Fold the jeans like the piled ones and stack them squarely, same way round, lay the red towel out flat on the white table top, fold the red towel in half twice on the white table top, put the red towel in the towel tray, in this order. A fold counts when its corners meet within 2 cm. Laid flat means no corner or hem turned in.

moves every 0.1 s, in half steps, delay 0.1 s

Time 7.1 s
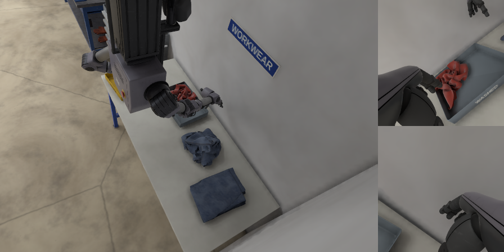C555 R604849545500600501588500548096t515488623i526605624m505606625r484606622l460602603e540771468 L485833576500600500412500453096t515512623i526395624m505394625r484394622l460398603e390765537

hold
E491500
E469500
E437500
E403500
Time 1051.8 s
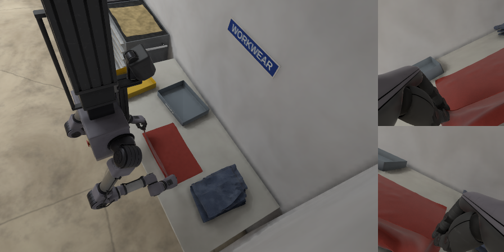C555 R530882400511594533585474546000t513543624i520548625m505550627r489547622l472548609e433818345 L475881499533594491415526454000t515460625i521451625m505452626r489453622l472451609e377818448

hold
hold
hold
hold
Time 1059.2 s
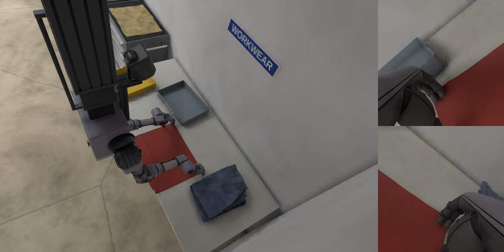C555 R578900427500600501588500548052t515513625i524581625m505580625r486580621l465580609e484828385 L524900525500600500412500453052t515487625i524419625m505420625r486419622l465419609e438828469

hold
R497502498
hold
hold
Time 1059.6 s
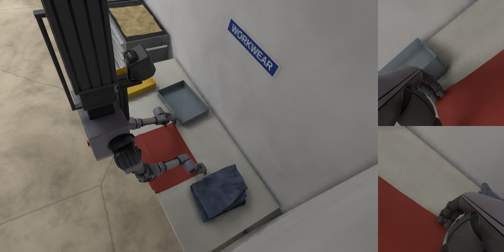C555 R580900428500600500588500548052t515513625i524581625m505580625r486580621l465580609e488827387 L525900526500600500412500453052t515487625i524419625m505420625r486419622l465419609e442827471

L500500500
hold
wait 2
L498500499
hold
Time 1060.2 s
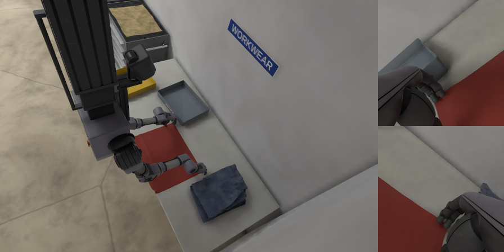C555 R580900428500600501588500548052t515513625i524581625m505580625r486580621l465580609e488827387 L526900526500600500412500453052t515487625i524419625m505420625r486419622l465419609e441827471

hold
hold
L500502500
R500506500 L502508501
R500514500 L502514501
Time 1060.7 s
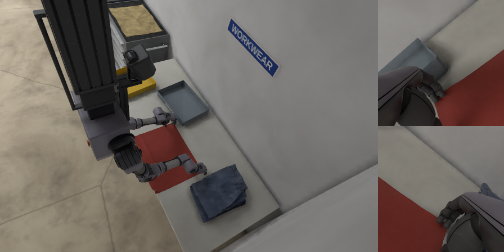C555 R580900428500600501588500548052t515513625i524581625m505580625r486580621l465580609e488827387 L525900526500600500412500453052t515487625i524419625m505420625r486419622l465419609e441827471

R502514501 L502512501
R502508501 L500508500
R500504500 L498506499
R498504499 Lt500499499
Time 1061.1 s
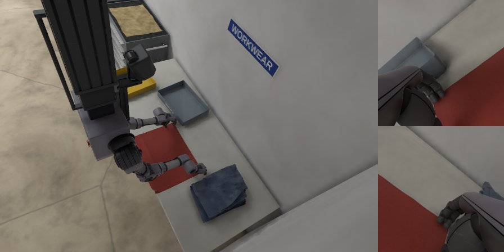C555 R581902428500600501588500548052t515513625i524581625m505580625r486580621l465580609e489826387 L526902526500600500412500453053t515488625i524419625m505420625r486419622l465419609e442826472

R498506499 L498504499
Lt500498499m500499500
R498506499 Lt500498500
hold
Rt500501500
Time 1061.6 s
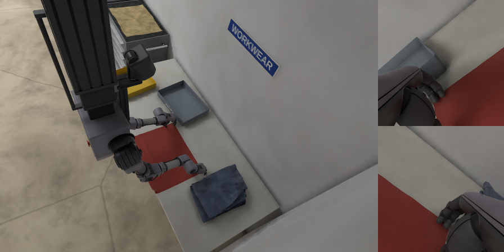C555 R581902428500600501588500548053t515512625i523580625m505580625r486580621l465580609e489826387 L526902526500600500412500453051t515487624i524420625m505420625r486419622l465419609e442826472

Li500500501
R497504498t500502500m500501501 L497502498m500498501
R485494494 L492490489499500502500
R470480492 L483478477t500500501m500499501
R459490491 L475488467t500501500m500501499
R457508494t500499500 L471508465t500501500i500500499m500501499
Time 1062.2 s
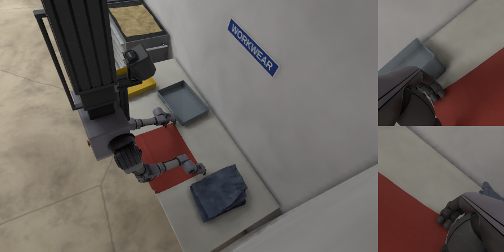C555 R578900427500600500588500548052t515514625i524580625m505581626r486580621l465580609e485827386 L525900524499600500412499453052t515486624i524419626m505418626r486419622l465419609e440827469

R468516496m500500499 L481516476
R487508499
hold
hold
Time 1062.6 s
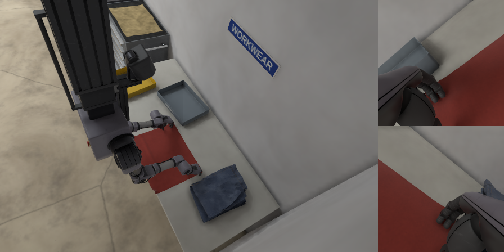C555 R571902426500600501588500548052t515513625i524580625m505581625r486580621l465580609e479828385 L520901519499600500412499453052t515487624i524420625m505419625r486419622l465419609e436828465

L498500499
R498504499 L498504499
R500508500 L500508500
R501508498 L499508502
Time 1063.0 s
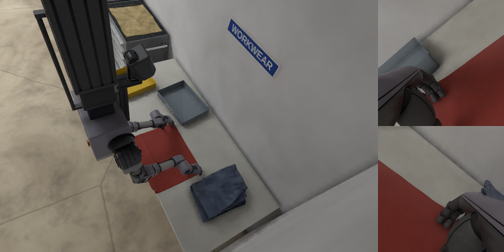C555 R572902426500600501588500548052t515513625i524580625m505581625r486580621l465580609e479828385 L520902519499600500412499453052t515487624i524420625m505419625r486419622l465419609e436828465

Rt500501500 L499506502
R497506498m500500501
R497504498t500502500
Rt500502500 Lt500499500m500499501
Rt500502500
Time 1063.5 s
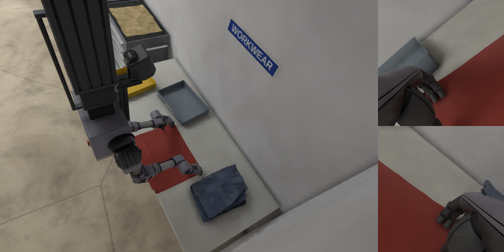C555 R572902426500600501588499548053t515513624i524580625m505580625r486580621l465580609e480828385 L521902520500600500412500453052t515487624i524420625m505420625r486419622l465419609e437828465

R497504498499502502500t500502500 Li500500501
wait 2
Rt500500499
R500504500t500499500 L498506499i500499500
R503506502t500499500 L503506502m500498501
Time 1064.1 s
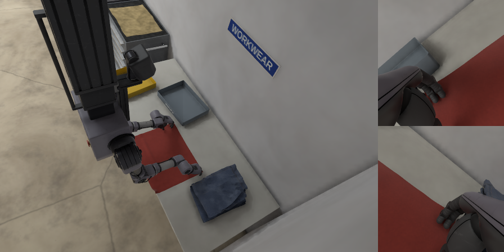C555 R572902426500600500588500547051t515514624i524580625m505580625r486580621l465580609e480828385 L521902520500600500412500453052t515487624i523420626m505420625r486419622l465419609e437828465

R509504505 L507504504
R510504506 L510504506
R510504506m500502501 L510504506
R510504506t500501500m500503501 L510504506i500498500
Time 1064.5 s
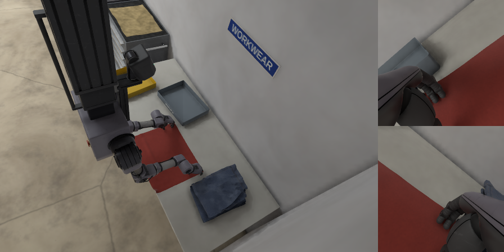C555 R574902427500600500588500547052t515513624i523580625m505579625r486580621l465580609e482828386 L522902521500600500412500453051t515487624i523420626m505420625r486419622l465419609e438828466

R510504506500498500500 L510504506
R510504506m500504501 L511504504m500497501
R509504505 L510504503i500499499
hold
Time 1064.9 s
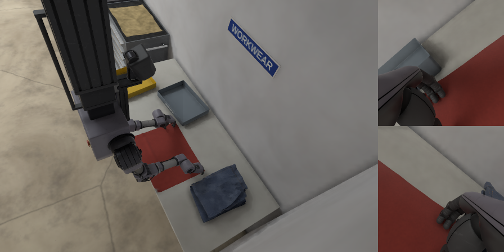C555 R576902429500600500588499548052t515513624i523580625m505579625r486580621l465580609e484827387 L525902522500600500412500453052t515487624i524419626m505420625r486419622l465419609e441827468

R500502500 L500502500499500502500
Rt500501500 Li500501500
Rm500503500
Lm500497500
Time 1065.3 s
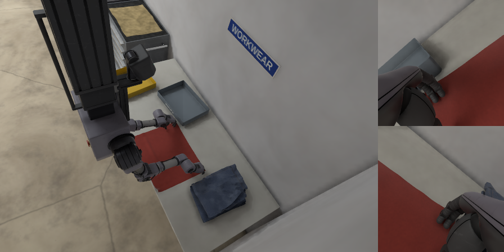C555 R577902429500600500588499548052t515513624i524580625m505581625r486580621l465580609e485827388 L526902522499600500412499453052t515487624i524420625m505420626r486419622l465419609e442827468

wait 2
R497482498m500501501 L498482499500500500500
R495454497500502500500t500499500 L495454497501500498500
R485438487503502495500m500499500 L481436494503500495500m500501500
R473440475506500490500m500498499 L462440490506500490500m500502500
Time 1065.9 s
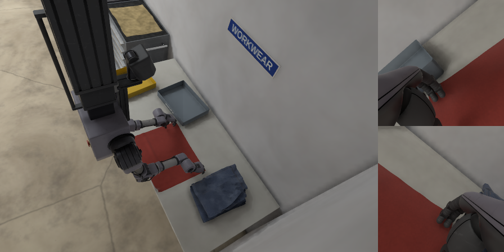C555 R576898429500600500588500548053t515514624i524580625m505583626r486580621l465580609e483828387 L525897522500600500412500453053t515487624i524420625m505417626r486419622l465419609e440827467

R460446466508500486500 L448446487508500486500
R458448465508500486500 L446450486509500484500m500502500
R456458464509500484500m500499500 L444458485509500484500m500501500
R449474460509500484500 L436474480509500484500
